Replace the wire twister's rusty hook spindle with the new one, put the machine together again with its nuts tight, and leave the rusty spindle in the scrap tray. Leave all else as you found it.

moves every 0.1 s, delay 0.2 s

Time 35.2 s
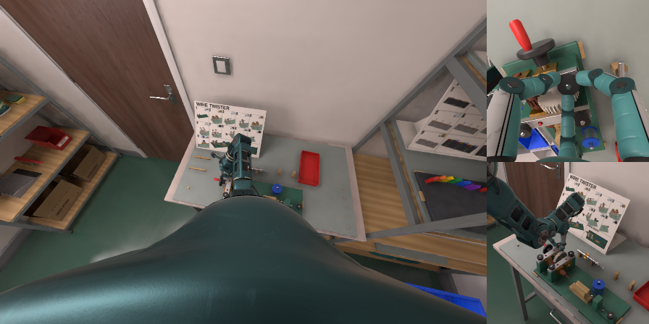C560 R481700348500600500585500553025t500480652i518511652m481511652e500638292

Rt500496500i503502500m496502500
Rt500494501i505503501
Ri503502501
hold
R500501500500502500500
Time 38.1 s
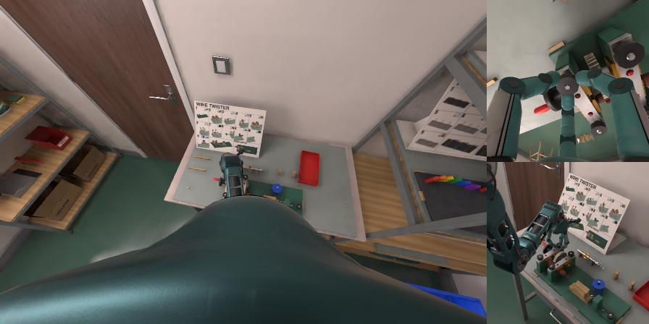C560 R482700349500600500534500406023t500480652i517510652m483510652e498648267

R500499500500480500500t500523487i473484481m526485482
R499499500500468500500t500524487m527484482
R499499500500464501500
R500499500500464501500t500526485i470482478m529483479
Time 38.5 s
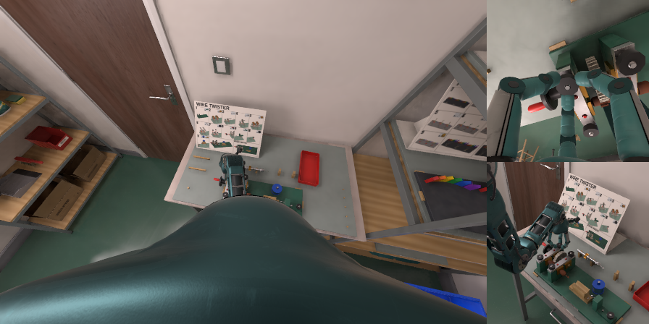C560 R482700348501600500552500415022t500481652i517510652m483510652e499648268

R499499500500463500500m529483479
R499499500499463500500t500524487i473483481m526484482
R499499500499463500500t500525486i471482479m528483480
R499499499500463500500t500528483i468480474m531481476
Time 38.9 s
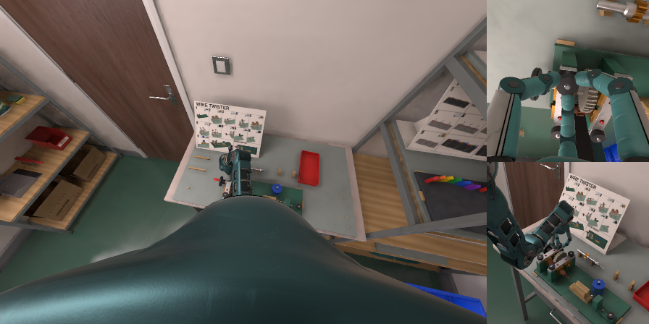C560 R481700348501600500589500455022t500481652i517510652m483510652e500646273

R499499499500463500500t500531481i465479471m535479472
R499499499499463500500t500532479i463478468m536479470
R499499499499463500500i464478468
R499499499499467500500i464478468m535479470
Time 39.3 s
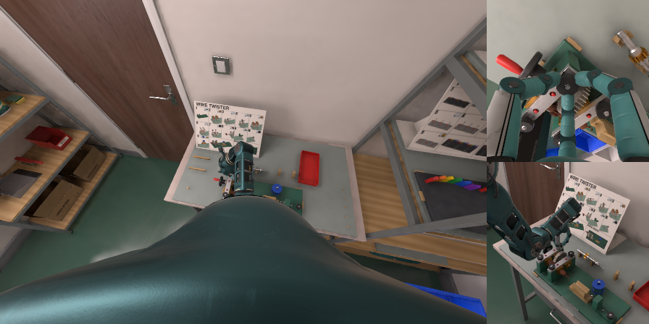C560 R481700348500600501600500508021t500481652i516510652m484509651e500643282

R499497499499475500500i463478468m536478469
R499497499499483500500t500533478i463477467m537478468
R499497499500492499500i463477467m537478468
Ri463477467m537478468
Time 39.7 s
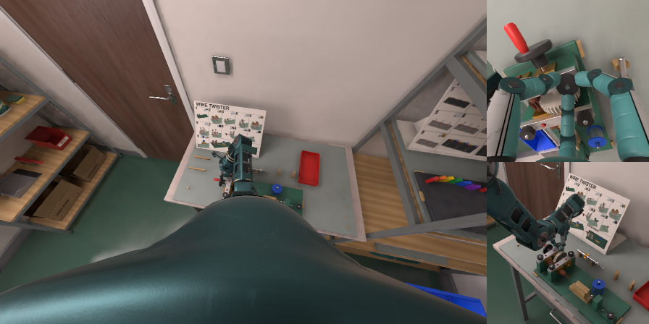C560 R481700348499600500587501550021t500481652i516509651m484509651e500639290

Ri463477467m537478468
Ri463477467m536478468
Rt500521489i475484483m524485484
Rt500504498i495497498m505497498
Rt500499500i501500500m499500500
Rt500499500
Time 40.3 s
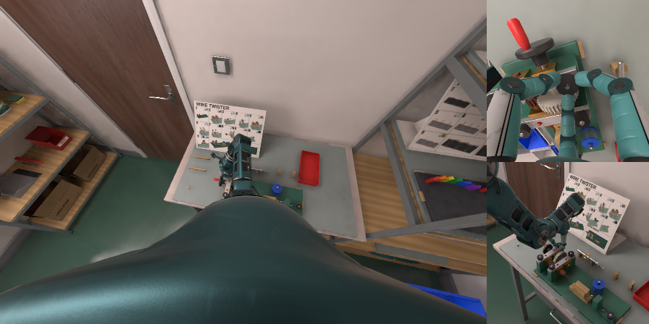C560 R481700348500600500585500553022t500481652i517510652m483510652e499638291

Rt500499499i501500499m499500499
Rt500498499i501500499m499500499
Rt500495500i504502499m496502499
Rt500495501i504503500m496502500
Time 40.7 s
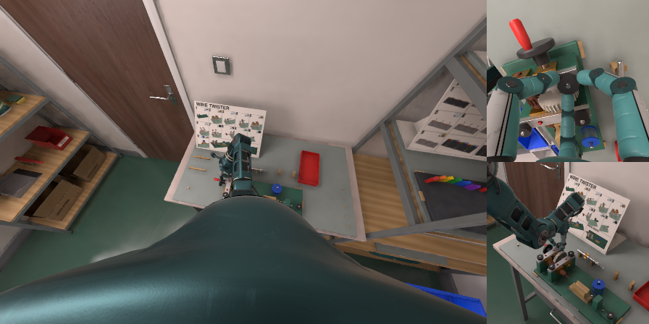C560 R481699348500600500585500553028t500479652i520511652m480511652e499638292

hold
R501500500
R501500500500502500500t500499500
R501501500500509500500
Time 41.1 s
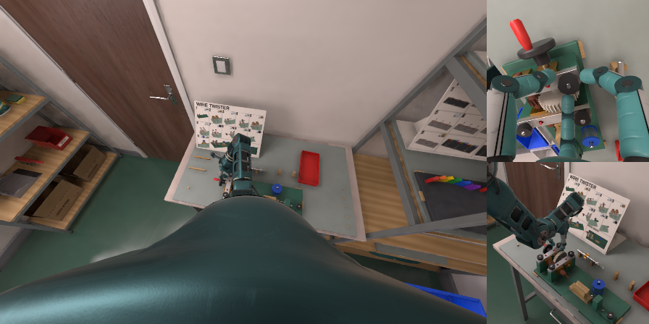C560 R481699348500600500585500553037t500474652i523513652m477513652e499638292

R500502500500519500500
R500501500500531500500
R500500500500540500500
R500500499501544500500
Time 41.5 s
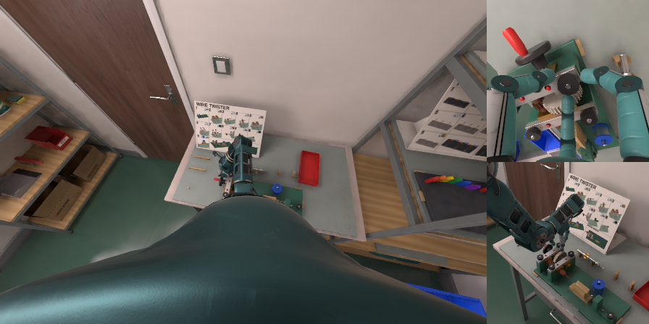C560 R481700348500600500594500535037t500473652i524514652m477513652e500640290

R501500499501544500500
R500500499500544500500
R500500500500544500500
R500500500501544500500
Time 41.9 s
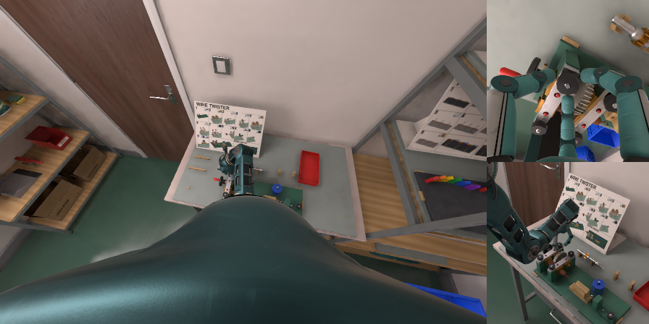C560 R482700349500600499596500471038t500473652i524514652m477514652e501644279

R500500499501544499500
R499500499500544499500
R499500500501537500500
R499500500501520500500
